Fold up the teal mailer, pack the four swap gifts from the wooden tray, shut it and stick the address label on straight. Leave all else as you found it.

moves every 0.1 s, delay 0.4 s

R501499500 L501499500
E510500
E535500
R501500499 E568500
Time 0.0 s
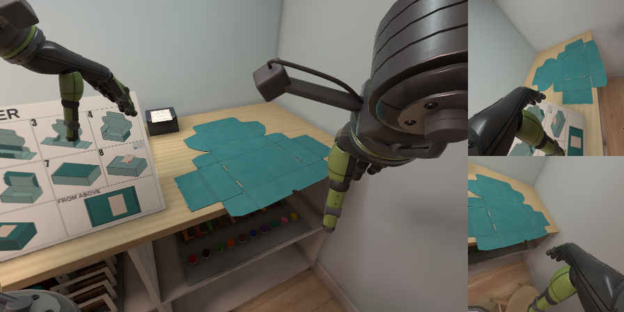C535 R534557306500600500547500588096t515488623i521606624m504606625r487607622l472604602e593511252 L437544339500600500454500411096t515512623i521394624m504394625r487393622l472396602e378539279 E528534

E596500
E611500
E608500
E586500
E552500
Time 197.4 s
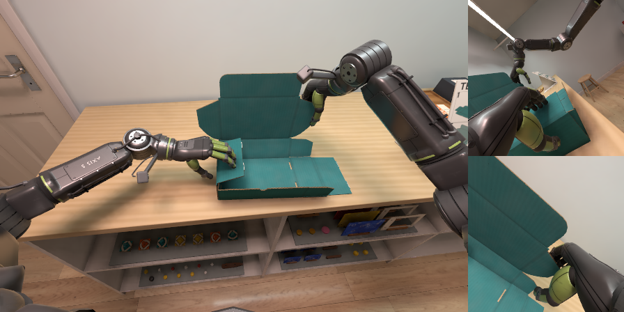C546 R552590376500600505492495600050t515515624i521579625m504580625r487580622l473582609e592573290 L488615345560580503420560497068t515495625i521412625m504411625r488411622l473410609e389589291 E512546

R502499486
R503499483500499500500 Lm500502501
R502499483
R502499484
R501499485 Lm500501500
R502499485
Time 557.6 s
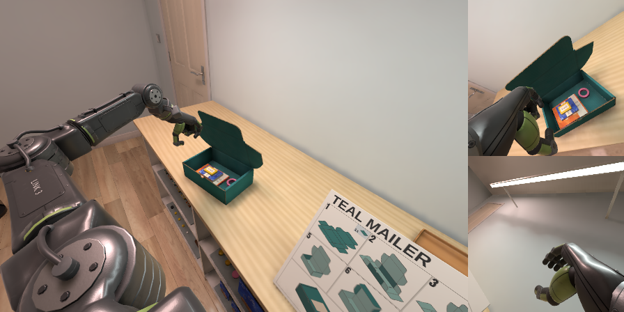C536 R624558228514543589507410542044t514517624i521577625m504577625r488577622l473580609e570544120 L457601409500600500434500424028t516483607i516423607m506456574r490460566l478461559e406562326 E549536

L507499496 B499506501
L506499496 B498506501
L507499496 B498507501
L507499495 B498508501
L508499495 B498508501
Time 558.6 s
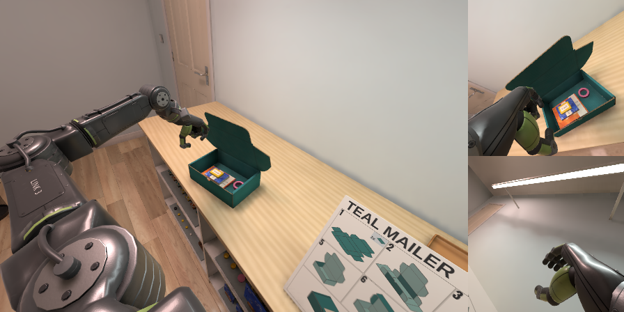C536 R624558228514543589507410542044t514517624i521577625m504577625r488577622l473580609e571544120 L464601405500600500434500425028t516483607i516423607m506456574r490460566l478461559e406562326 E549536

L510499494 B498511501
L510499494 B498511501
L510499493 B498511501
L511500493 B497511502
L512500493 B497511502
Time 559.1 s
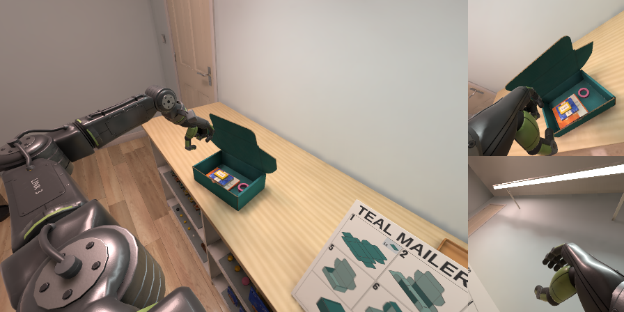C536 R624558228514543589507410542044t514517624i521577625m504577625r488577622l473580609e570544120 L469601402500600500433500426028t516483607i516423607m506456574r490460566l478461559e406562326 E549536

L512499492 B497512501
L512499492 B497513501
L512499492 B497513502
L512499493500501500500 B497513502
L513499492 B497513502
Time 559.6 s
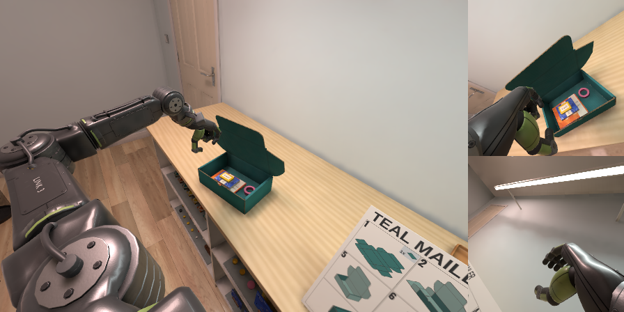C536 R624558228514543589507410542044t514517624i521577625m504577625r488577622l473580609e571544120 L475601399500600500433500426028t516483607i516423607m506456574r490460566l478461559e407561327 E549536

L514499492 B497513501
L514499491 B497514501
L514499491 B497514502
L513500491 B497514502
L513500491 B497515502
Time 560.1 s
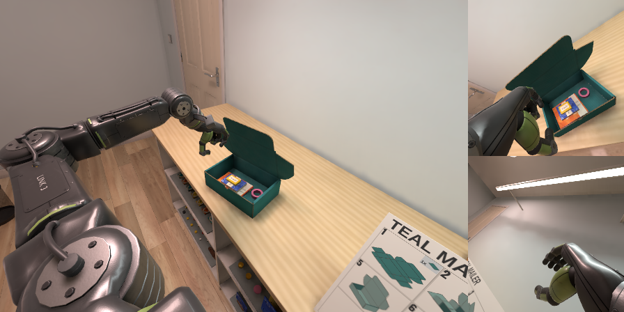C536 R624558228514543589507410542044t514517624i521577625m504577625r488577622l473580609e571544120 L482601394500600500433500426028t516483607i516423607m506456574r490460566l478461559e408561328 E549536

L514499491500501500500 B497515502
L514499492 B496515502
L515499491 B496515502
L515499490 B497516502
L515499490 B497516502
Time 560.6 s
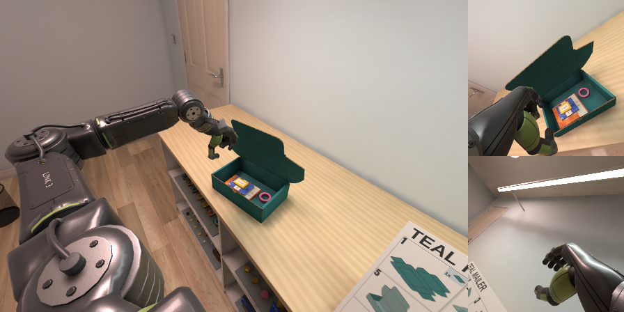C536 R624558228514543589507410542044t514517624i521577625m504577625r488577622l473580609e571544120 L490601390500600500432500426028t516483607i516423607m506456574r490460566l478461559e410560330 E549536

L515500491499501500500 B496516502
L515500490 B496516502
L515499489 B496516502
L515499489 B496516502
L516499490 B497516502
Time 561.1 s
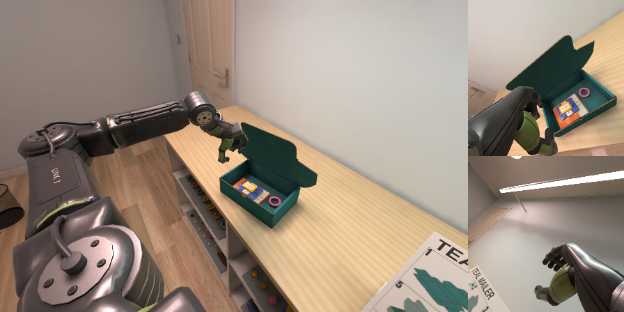C536 R624558228514543589507410542044t514517624i521577625m504577625r488577622l473580609e571544120 L498601385500600500432500427028t516483607i516423607m506456574r490460566l478461559e413560333 E549536

L515499490 B497517502
L516499490500501500500 B496517502
L515499490 B496517502
L515499489 B496517502
L516499489 B496517502
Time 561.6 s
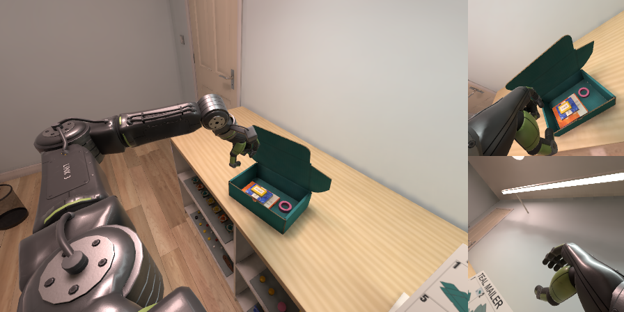C536 R624558228514543589507410542044t514517624i521577625m504577625r488577622l473580609e571544120 L507601379500600500431500427028t516483607i516423607m506456574r490460566l478461559e418559337 E549536

L516499489e511497507 B496517502
L516499489500501500500 B496517502
L516500489 B496517502
L515500489 B496517502
L515499489e513499506 B497517502
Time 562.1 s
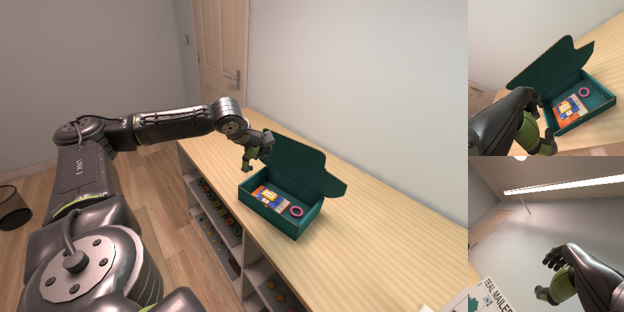C536 R624558228514543589507410542044t514517624i521577625m504577625r488577622l473580609e571544120 L515601373500600500431500428028t516483607i516423607m506456574r490460566l478461559e424559341 E549536

L516499489e513495506 B497517502
L516499489 B496517502
L516499489500501500500 B496517502
L515499488 B496518502
L514499489 B496517502
